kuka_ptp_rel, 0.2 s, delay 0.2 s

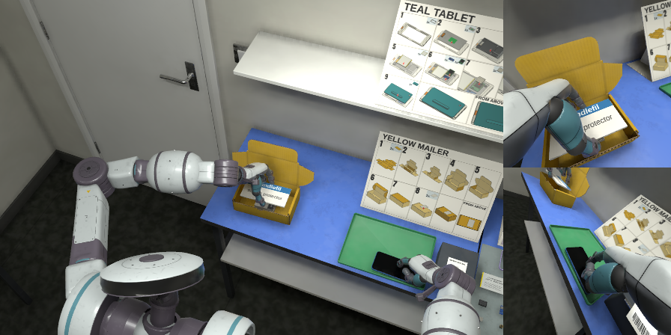R joints 70 101 -46 98 125 -49 -48, 598 -640 837, 0 0 -100, 82 57 0, 0, tips 44 96 117, 40 136 149, 7 50 80. L joints 124 33 -85 111 58 -70 87, 756 -74 900, -4 -32 -95, -100 3 4, 51, tips 23 -11 153, 21 -109 155, 8 -56 78. Torso joints 280. Base. Camera -277 -493 2487, 56 25 -79, 34 -94 -6

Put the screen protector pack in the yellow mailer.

R: PTP_REL {A1 0.03, A2 0.11, A3 -0.06, A4 0.10, A5 0.08, A6 0.07, A7 -0.04}
L: PTP_REL {A1 -0.83, A2 -0.04, A3 -0.25, A4 -0.33, A5 -0.91, A6 0.57, A7 -0.06}
L: GRIP(36.0)
